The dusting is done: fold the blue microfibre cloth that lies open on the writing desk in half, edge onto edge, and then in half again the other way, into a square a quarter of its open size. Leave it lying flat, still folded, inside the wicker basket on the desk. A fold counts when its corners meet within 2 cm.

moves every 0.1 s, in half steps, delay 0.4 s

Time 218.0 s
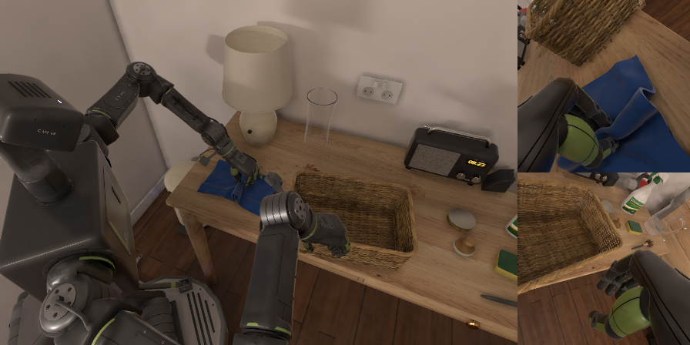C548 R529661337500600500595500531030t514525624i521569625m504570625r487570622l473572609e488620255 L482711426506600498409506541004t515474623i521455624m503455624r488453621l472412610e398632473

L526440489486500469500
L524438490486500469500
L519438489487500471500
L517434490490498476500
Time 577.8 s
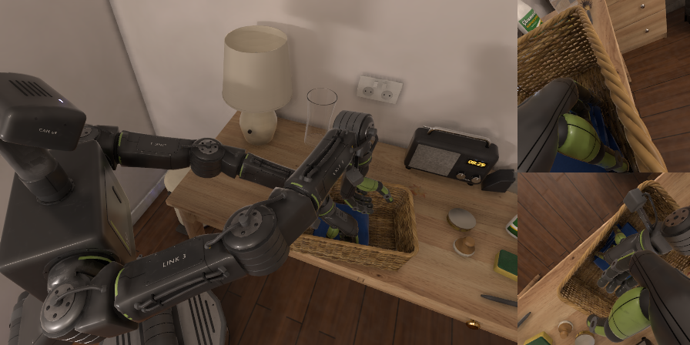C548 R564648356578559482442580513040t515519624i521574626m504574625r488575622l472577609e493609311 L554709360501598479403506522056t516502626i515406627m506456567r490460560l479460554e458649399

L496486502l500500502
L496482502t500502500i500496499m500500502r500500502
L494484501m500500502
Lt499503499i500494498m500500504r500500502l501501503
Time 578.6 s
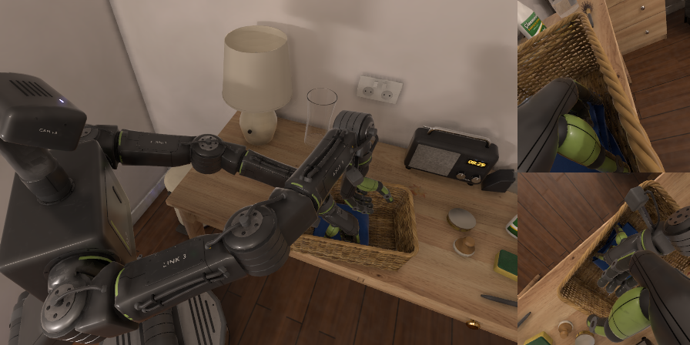C548 R564648356578559482442580513040t515519624i521574626m504574625r488575622l472577609e493609311 L554707360501598479403506522063t516507625i515402626m506456572r490459564l478460558e459647402

hold
L497496499
hold
L496496500
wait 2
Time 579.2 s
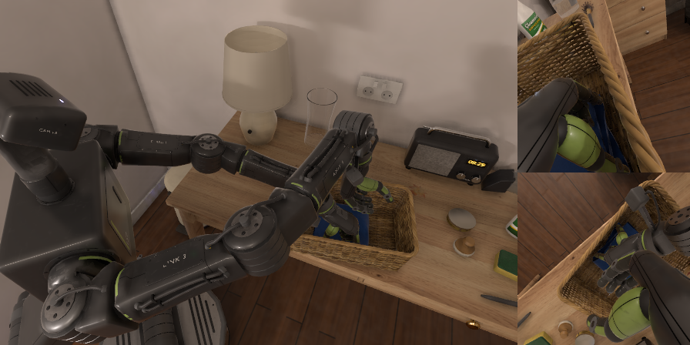C548 R564648356578559482442580513040t515519624i521574626m504574625r488575622l472577609e493609311 L554707360501598479403506522065t515509624i515402626m507456575r490459566l479461560e459647401

L492496506503494501500t500494500i500501499
L488494507503488501500i500501499
L489496505503490501500t500495500
Lt500498500i500497498e497510503
L496500500i500496498
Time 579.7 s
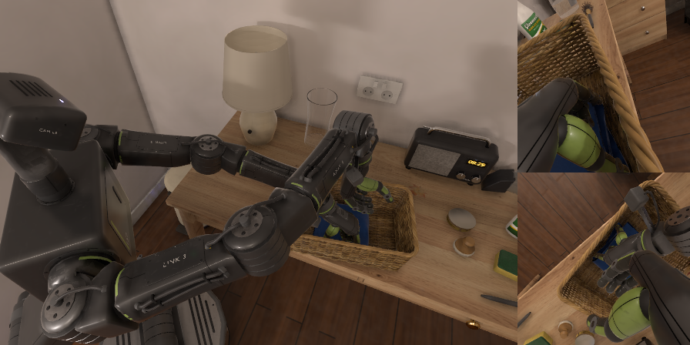C548 R564648356578559482442580513040t515519624i521574626m504574625r488575622l472577609e493609311 L554707360501598479403506522064t515508624i515402626m507456575r490459566l479461560e459647402

Li500494498
Lt500492501i500498500m500500499l500500499
L496500500t500499500i500495498m499500500
Lt500501500i500497498
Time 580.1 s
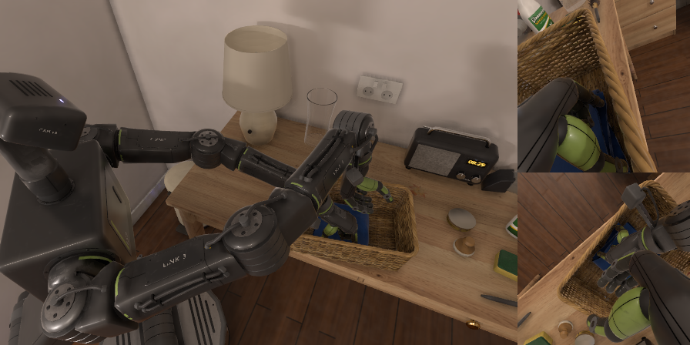C548 R564649356578559482442580513040t515519624i521574626m504574625r488575622l472577609e493610311 L553707361501598480401505516055t515502624i515407627m507456575r490459566l479461560e458647404

Li500499499
Ll501500500
Lm501500500
hold
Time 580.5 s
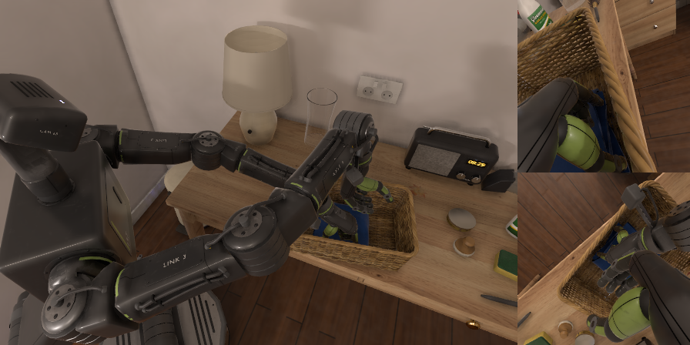C548 R564648356578559482442580513040t515519624i521574626m504574625r488575622l472577609e493609311 L553707361501598481401505516053t515499625i515405626m506456574r490459566l478461559e458647404

L496498502500498500500
L497500503500494500500
L497506503
L496510502
L496510500
L495506502t500499500
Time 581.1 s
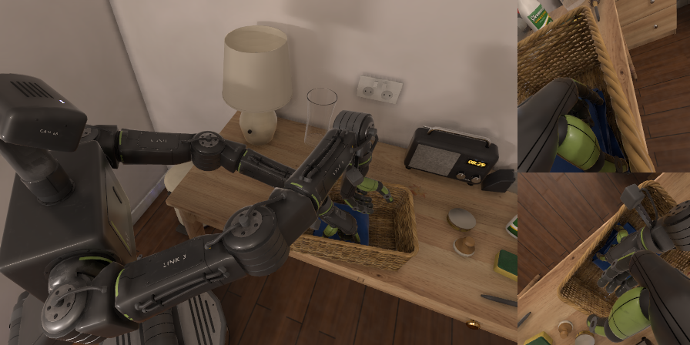C548 R564648356578559482442580513040t515519624i521574626m504574625r488575622l472577609e493609311 L553708361502598481401505514056t515501624i515404626m507456574r490459566l479461559e458647404

Lt500494501i500504501m500500499r500500499
Lt500489501i500509501m500500497r500500497l500500497
hold
Li500508501m500500497r500500497
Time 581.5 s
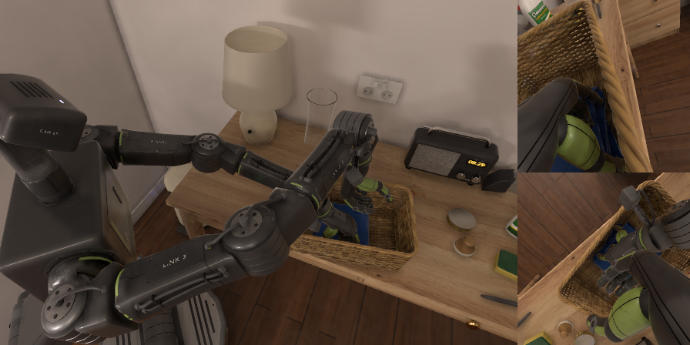C548 R564648356578559482442580513040t515519624i521574626m504574625r488575622l472577609e493609311 L553709361502598480401505514056t515501624i515404626m507456574r490459566l479461559e458648403

Li500505500m500500497r500500497l501499498
Lt500500499i500503500m500500497l501499498
Lt500501500i500501500r500500498l500500498
Lt500505500i500497500m500501500r499500500l501500500
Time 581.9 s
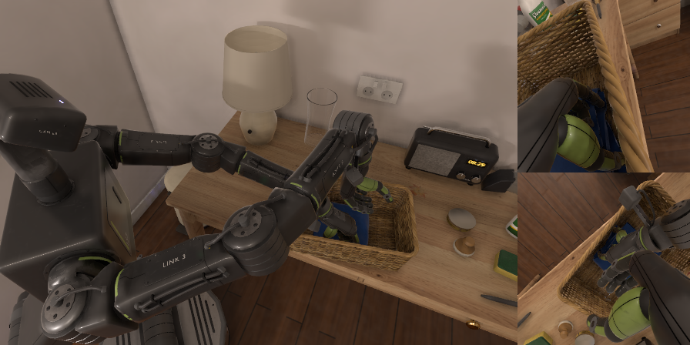C548 R564648356578559482442580513040t515519624i521574626m504574625r488575622l472577609e493609311 L553709361502598480401505514045t515493625i515409627m507456571r490460563l479461556e458648404

L494504501500502500500t500512500i500491499m500500503r500500502l501501502
Lt500517499i500487498m500500505r500500504l500502503
L495502502501502502500t500515498i500488498m500500505l500501503
L495502502501502502500t499511497i499492498
L495502502500502500500t499508497i499495498r500500502
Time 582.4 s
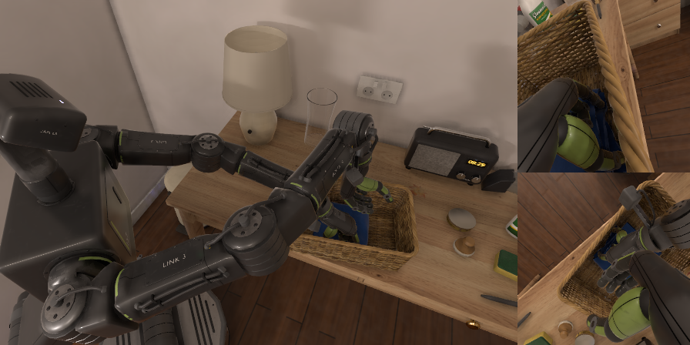C548 R564648356578559482442580513040t515519624i521574626m504574625r488575622l472577609e493609311 L553709361503598480401505514047t515495625i516409626m507457569r490460561l479460555e458648404

L495500502500504500500l500500501
Li500497499
L495500502500502500500l500499501
L495498502500502500500t499500500
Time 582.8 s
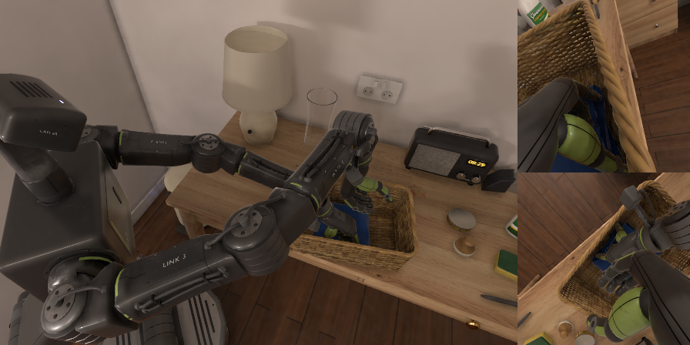C548 R564648356578559482442580513040t515519624i521574626m504574625r488575622l472577609e493609311 L553710361502598481401505516069t516510624i515396624m507457574r490460564l479462558e458648404

L495498502500502500500t500499500
L496498502500502500500t499498500
Lt500497501
L496498500500502500500t499496501i499500500
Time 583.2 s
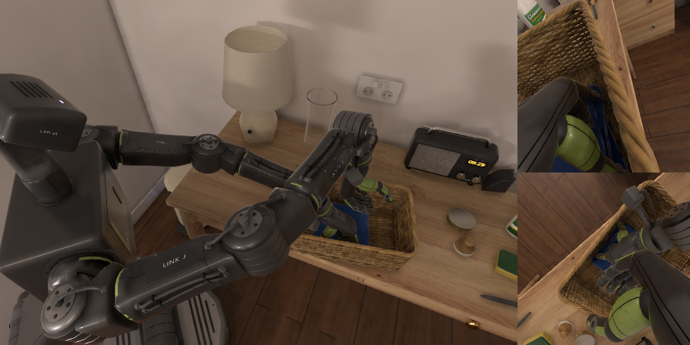C548 R564648356578559482442580513040t515519624i521574626m504574625r488575622l472577609e493609311 L553710362501598481402505518074t515514622i515394624m507457574r490460566l479461559e458649404

L496494500t500496501i500501500
L496488500t500495501
L496478502t500496501i500502501
L496474502t500500501
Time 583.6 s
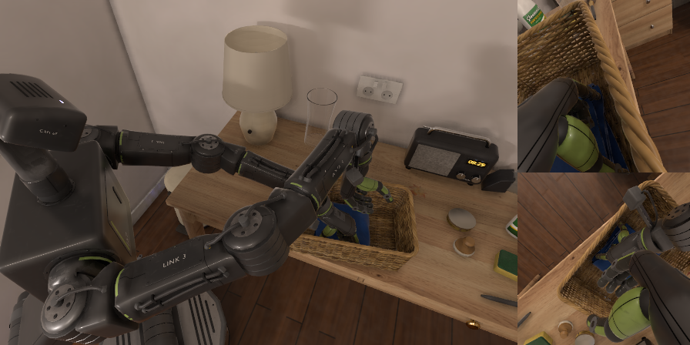C548 R564648356578559482442580513040t515519624i521574626m504574625r488575622l472577609e493609311 L553710362501598481402505519073t515512622i515393623m507457574r490460566l479461559e458649404

L502472499t500502500
L505474498t500503500
L503482497
hold
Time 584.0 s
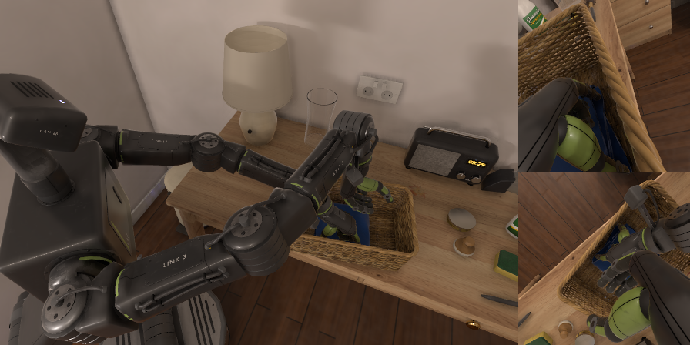C548 R564648356578559482442580513040t515519624i521574626m504574625r488575622l472577609e493609311 L553707362501598481402505519067t515508624i515395624m507457574r490460566l479461559e458647405

hold
hold
hold
L497484508
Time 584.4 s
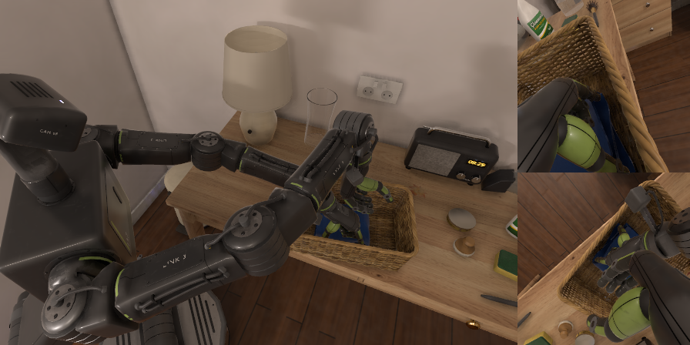C548 R564648356578559482442580513040t515519624i521574626m504574625r488575622l472577609e493609311 L554703361501598481402505519070t515511623i515396624m507457574r490460566l479461559e459646403

L498472516
L498476514
hold
L496496500
hold
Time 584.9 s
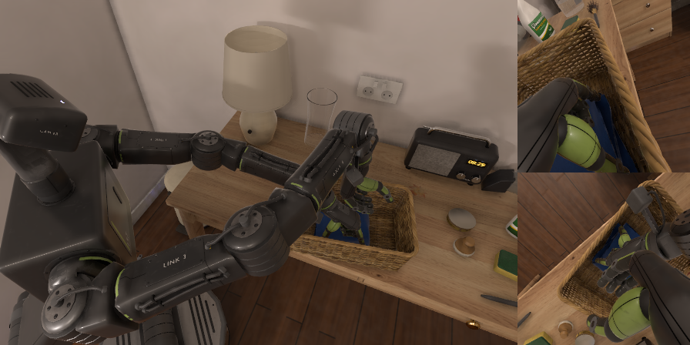C548 R564648356578559482442580513040t515519624i521574626m504574625r488575622l472577609e493609311 L554701363501598481402505519070t515511623i515396624m507457574r490460566l479461559e459645404

hold
Li501500500m499500504r500500501
Lt500501500i503500500m499497520r500503512l501502506
Li505499500m498475542r498488541l501500526
Lt500501500i505498500m498451544r495456553l497476546
Lm499442528r496432540l492441538
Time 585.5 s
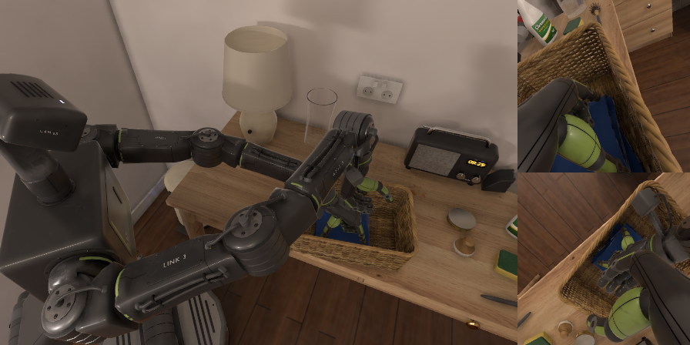C548 R564648356578559482442580513040t515519624i521574626m504574625r488575622l472577609e493609311 L554700363501598481402505519070t515511623i515396624m506457575r490460566l479461559e459644405

Lm500466510r500452516l492440517
Lm500481500r502477500l496459496
Lr501490498l500486495
L495496502t500495501i500505501m500504499r500501499l501506503
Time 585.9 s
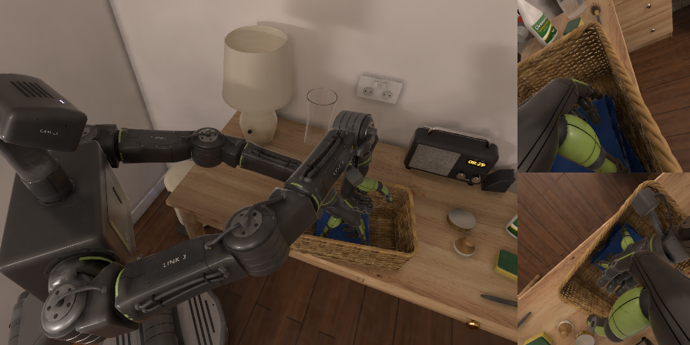C548 R564648356578559482442580513040t515519624i521574626m504574625r488575622l472577609e493609311 L554700363501598481402505519096t515512623i521394624m504405626r486409624l474423610e459644405

L494492511504502498500t500485501i500512501m500511500r500510499l501506503
L490486522507502497500t500485501i500514501m500512500r500511500l500509504
L487484534512504497500t500488500i500512500m500512500r500511500l500510502e496496535
L485484546514504496500t500490500i500512500m500512500r500511500l500508502e493498543
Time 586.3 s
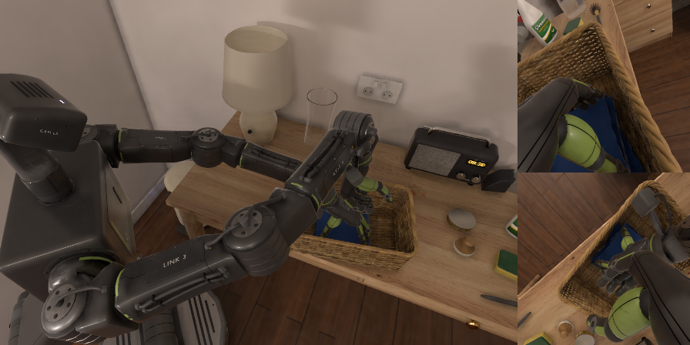C548 R564648356578559482442580513040t515519624i521574626m504574625r488575622l472577609e493609311 L554700363501598481402505519096t515511623i521395625m504396625r488396622l472400605e459644405

L488492551514502498500t500495500i500502500m500501500r500506500l500503501e490496537
L493498553514502498500t501486499i500506500m500503499r500505500l500501500e495498524
L496504545511500500500t500497500i500502500m500502500
L497508538509500500500t501488499i500509500m500507500
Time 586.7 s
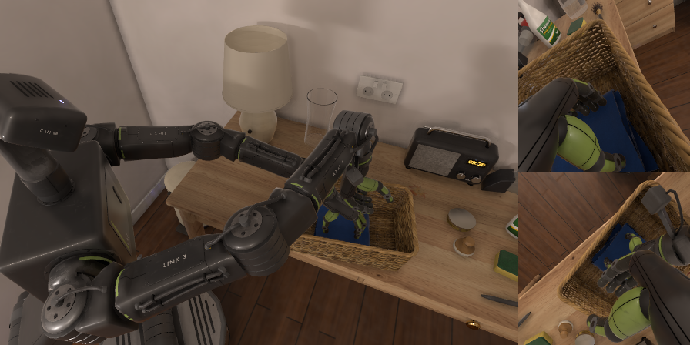C548 R564648356578559482442580513040t515519624i521574626m504574625r488575622l472577609e493609311 L553698370503599489403505522066t515494624i521413625m504413625r488412622l473414609e458643413

L498508529506500499500t500504500i500501500m500503500
L499504518504500498500m500501500
hold
L496498502
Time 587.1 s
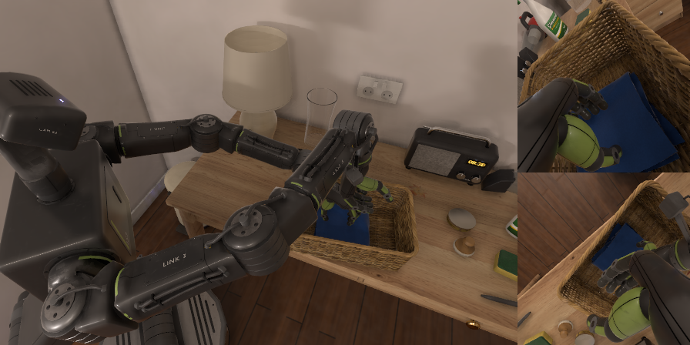C548 R564648356578559482442580513040t515519624i521574626m504574625r488575622l472577609e493609311 L552699381503600497403504523053t515485624i521418626m504417625r488417622l473415609e457642417

hold
hold
L498512501501500502500
L500524500
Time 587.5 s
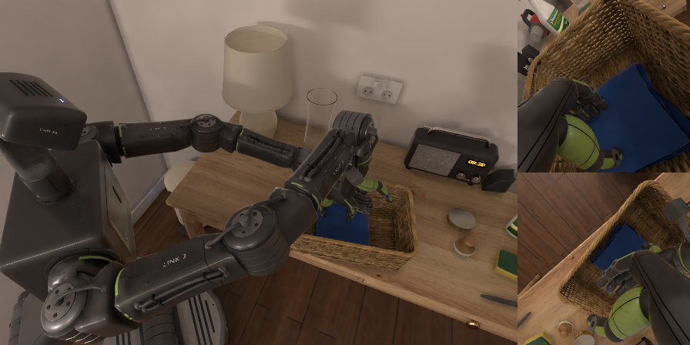C548 R564648356578559482442580513040t515519624i521574626m504574625r488575622l472577609e493609311 L553700383504600499403504523056t515488624i521418625m504418625r488417622l473415609e456643418

L499528498
L498522501
L497518499
L497512499
hold
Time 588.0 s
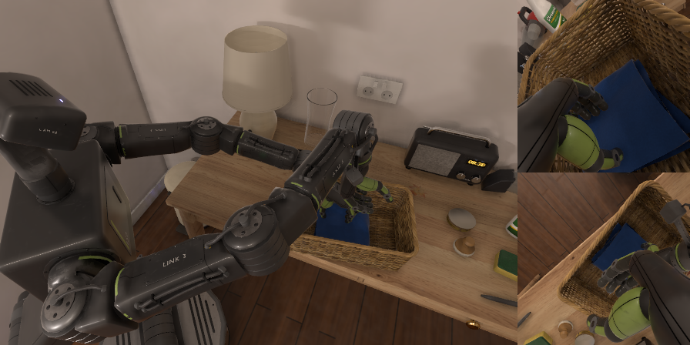C548 R564648356578559482442580513040t515519624i521574626m504574625r488575622l472577609e493609311 L553704383503600499403503523056t515488624i521418625m504418625r488417622l473415609e457645415

hold
hold
L496500500
L496502500i501500500
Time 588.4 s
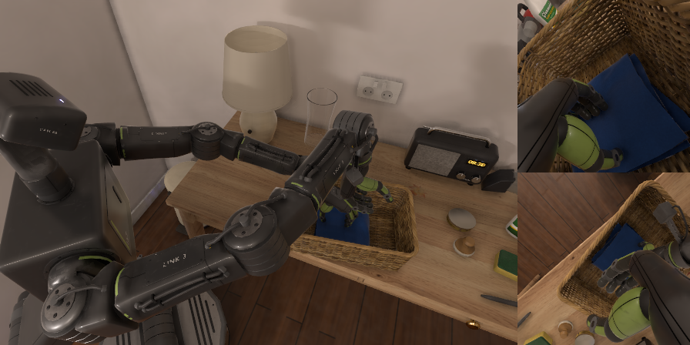C548 R564648356578559482442580513040t515519624i521574626m504574625r488575622l472577609e493609311 L553707383503600499403503523056t515488624i521418625m504418625r488417622l473415609e457647414

Lt499501501
hold
Lm500499501
hold
Li500499500
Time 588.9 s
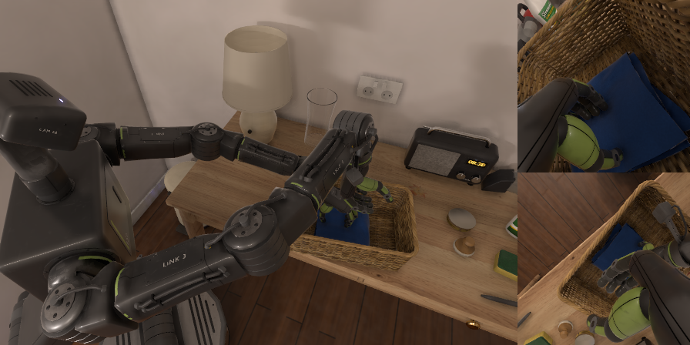C548 R564648356578559482442580513040t515519624i521574626m504574625r488575622l472577609e493609311 L553707383503600499403503523056t515488625i521418625m504418625r488417622l473415609e457647414

L496502502t500501499m500499500
hold
L496502500
hold
Lm500498500
Li500499500
hold
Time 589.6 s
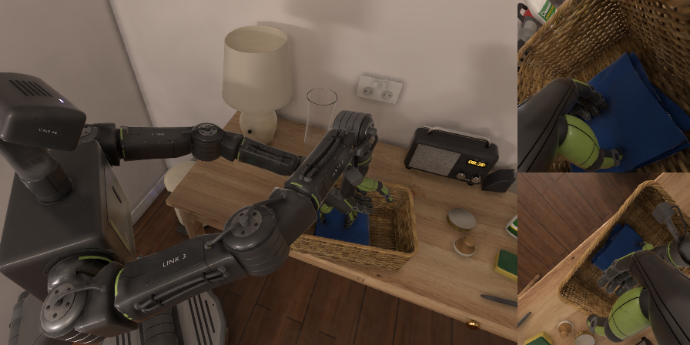C548 R564648356578559482442580513040t515519624i521574626m504574625r488575622l472577609e493609311 L553708383503600499403503523056t515488624i521418625m504418625r488417622l473415609e457648414

hold
L496502502t500502500
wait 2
L495500493500496500500
L493502488500494500500
L493502484500494500500t500502501
L493500484501494502500
L492500482501492502500r499500499
L491502484500492500500t501502500
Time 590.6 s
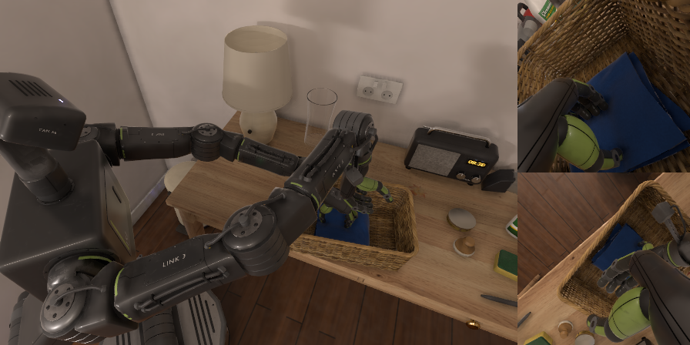C548 R564648356578559482442580513040t515519624i521574626m504574625r488575622l472577609e493609311 L553708382503600499402504521056t515489624i521418625m504418625r488417622l473415609e457647414

L493502490
L496500495t502502500
Lr500500501
hold
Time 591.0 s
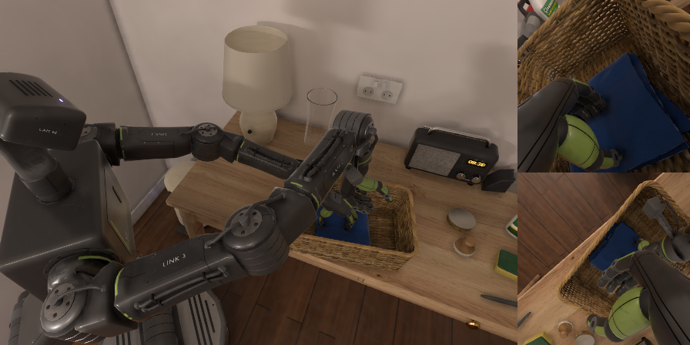C548 R564648356578559482442580513040t515519624i521574626m504574625r488575622l472577609e493609311 L552708379503600500401503516056t514488625i521418625m504417625r487417621l473415609e457647413

hold
L496502495498498501500
L495502493m500500501
L494502492500496500500
L494500492500496500500r501500500
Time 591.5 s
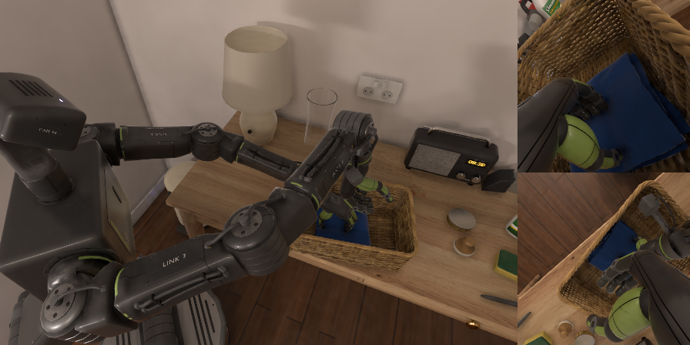C548 R564648356578559481442580513040t515519624i521574626m504574625r488575622l472577609e493609311 L552708379503600500401503515056t515489625i521418625m504417625r487417622l473415609e457646413

L493500490500496500500m500499500
L494502492500496500500
Lt502502500
hold
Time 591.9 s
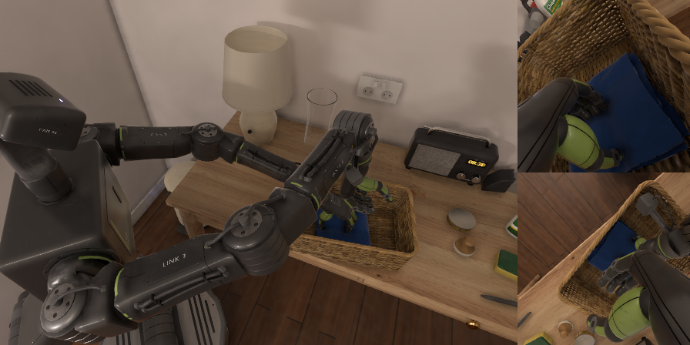C548 R564648356578559481442580513040t515519624i521574626m504574625r488575622l472577609e493609311 L552708377503600500401503512056t515489625i521418625m504418626r487417622l473415609e457646413

Lt501502499
Lr499500499
hold
L497494497t501502500
L495486498
L493474499r500500501
L493464503501502502500
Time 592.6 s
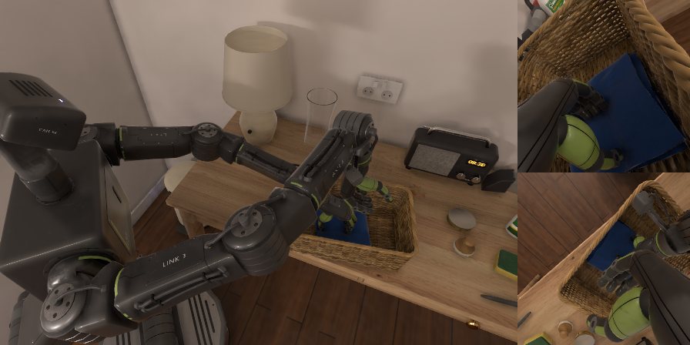C548 R564648356578559482442580513040t515519624i521574626m504574625r488575622l472577609e493609311 L552708377504600500401504510056t515489624i521418625m504417625r487417621l473415609e457646412

L487460510499504503500t499499501i500501500m500501500
L477462517499506503500
L471468519501506502500
L474476520501506502500
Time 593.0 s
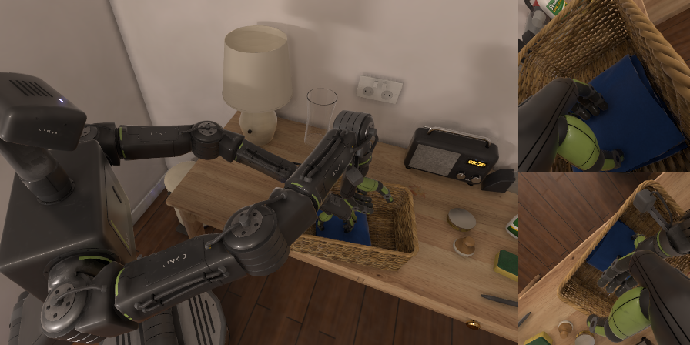C548 R564648356578559482442580513040t515519624i521574626m504574625r488575622l472577609e493609311 L551704376503600500401503511059t516490624i521417625m504417626r487417621l473415609e457644414

L479484516499504503500
L483490512
hold
L496496500
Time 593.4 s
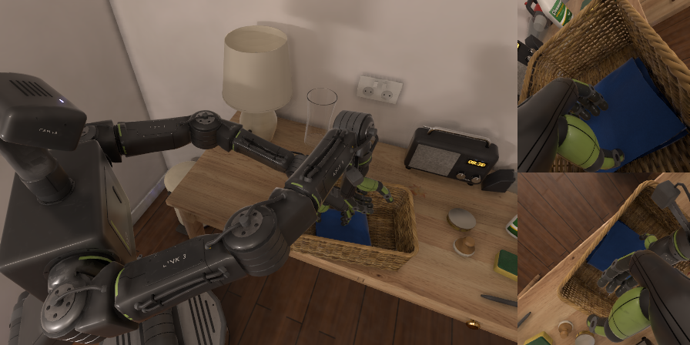C548 R564648356578559482442580513040t515519624i521574626m504574625r488575622l472577609e493609311 L546697380501600500401501515057t515489625i521418625m504418626r487417622l473415609e455640423

hold
hold
hold
hold
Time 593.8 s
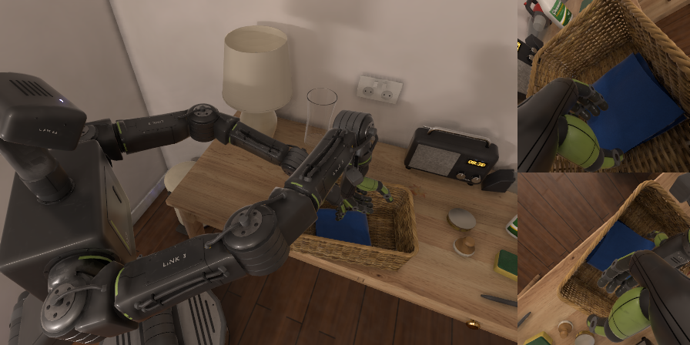C548 R564648356578559482442580513040t515519624i521574626m504574625r488575622l472577609e493609311 L544696382500600500401501516057t515489625i521418625m504418626r487417622l473415609e454639426

L498498501
hold
L498500501
hold
L498498501
hold
L497484499t500507500i500493500m500493500r500493500l500494499
L496464500501502497500
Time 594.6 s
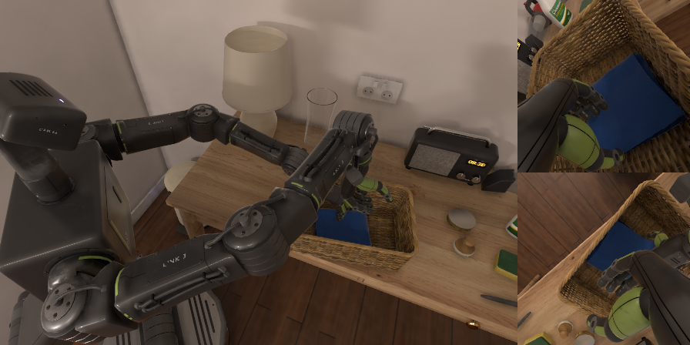C548 R564648356578559482442580513040t515519624i521574626m504574625r488575622l472577609e493609311 L545696382500600500401500516057t515489625i521418625m504418626r487417622l473415609e454640425

L489442500500502496500l500495499
L480426500498502496500
L470418500498504495500t500503500i500496500m500496500r501497500l500498499
L454422505499504494500
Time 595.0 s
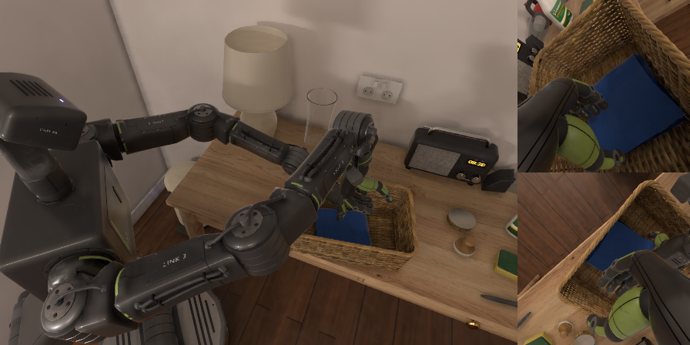C548 R564648356578559482442580513040t515519624i521574626m504574625r488575622l472577609e493609311 L545693382501600500401501516067t515494625i521413626m504413626r487412622l472410609e454638426

L438438508499504494500t500504500i500496500m500496500r500495500l500497499
L424458512499504492500l500499500
L418478512497504493500i500498500e454486564
L419490509497504493500l500499500
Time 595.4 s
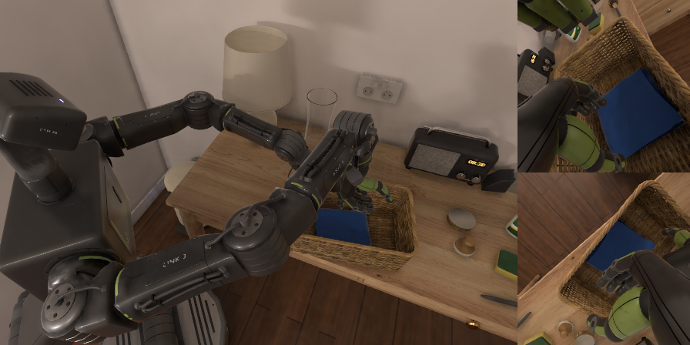C548 R564648356578559482442580513040t515519624i521574626m504574625r488575622l472577609e493609311 L539677382506600499402506519075t515498625i521408626m504408626r488408622l472407608e450630434

L433498506498504495500
L451500504499504498500
L472500501500502500500
L488498499
